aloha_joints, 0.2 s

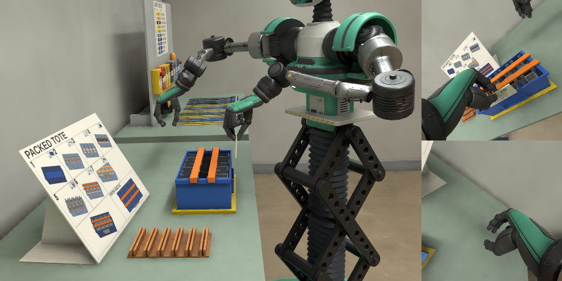R joints 87 63 -95 118 47 -85 95, 481 -265 177, 0 0 -100, 82 -58 0, 24, tips 15 27 124, 23 66 125, 6 66 125, -10 40 66, -21 39 60. L joints 56 56 -69 137 33 -69 51, 396 71 183, 16 -2 -99, -86 48 -15, 0, tips 15 -40 123, 24 -52 125, 6 -52 125, -10 -43 55, -22 -42 51. Torso joints 356. Base. Camera 1035 1193 507, -43 -87 -25, -89 45 -4
[0.971, 0.982, -1.199, 2.397, 0.580, -1.208, 0.882, 0.00, 0.015, -0.040, 0.123, 0.024, -0.052, 0.125, 0.006, -0.052, 0.125, -0.010, -0.043, 0.055, -0.022, -0.042, 0.051, 1.522, 1.099, -1.652, 2.058, 0.820, -1.484, 1.652, 0.25, 0.015, 0.027, 0.124, 0.023, 0.066, 0.125, 0.006, 0.066, 0.125, -0.010, 0.040, 0.066, -0.021, 0.039, 0.060, 0.356, 0.000, 0.000, 0.000]

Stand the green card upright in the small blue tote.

[0.924, 0.981, -1.228, 2.382, 0.507, -1.173, 0.895, 0.00, 0.022, -0.077, 0.101, 0.018, -0.029, 0.113, 0.004, -0.034, 0.114, -0.010, -0.044, 0.055, -0.022, -0.042, 0.051, 1.522, 1.098, -1.652, 2.057, 0.820, -1.483, 1.652, 0.25, 0.015, 0.027, 0.124, 0.023, 0.066, 0.125, 0.006, 0.065, 0.125, -0.010, 0.040, 0.066, -0.021, 0.039, 0.060, 0.356, 0.000, 0.000, 0.000]
